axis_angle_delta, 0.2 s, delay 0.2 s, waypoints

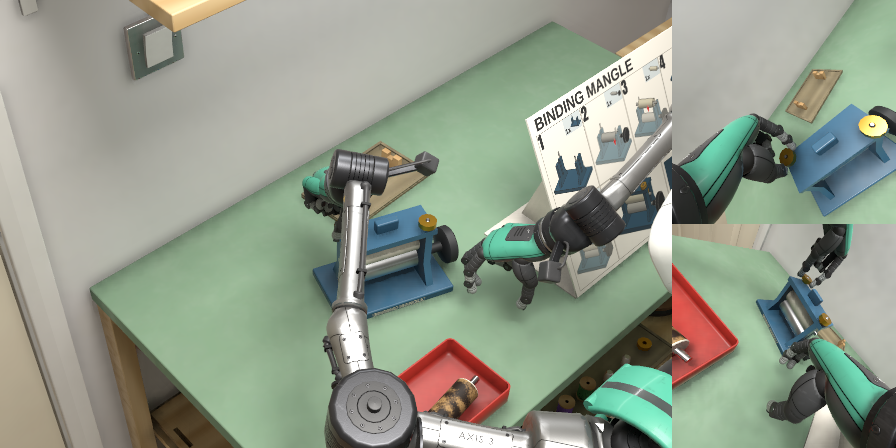R 434 18 883, 0 1 -100, 96 29 0, 59, tips 15 10 124, 24 84 126, 6 84 125, -10 40 66, -21 39 60. L 639 139 955, 0 0 -100, -90 43 0, 3, tips 1 -34 124, 29 -59 126, 7 -44 70, -10 -40 63, -22 -40 57. Base. Camera -108 850 1967, 52 -49 -70, -68 -74 1

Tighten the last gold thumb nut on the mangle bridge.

right position: 0.0 0.0 0.0; rotation: 0.82 -0.56 -0.11 0.7; gripper: 5.9; thumb: 0.0 0.1 0.0; index: 0.0 -0.1 0.0; middle: 0.0 -0.1 0.0; ring: 0.0 0.0 0.0; little: 0.0 0.0 0.0
left position: 0.0 0.0 0.1; rotation: -0.01 0.00 -1.00 0.6; gripper: 1.5; thumb: 0.7 0.9 0.0; index: -0.7 -0.9 0.0; middle: 0.0 0.0 0.0; ring: 0.0 0.0 -0.2; little: 0.0 0.0 0.0
base: 0.0 0.0 0.0
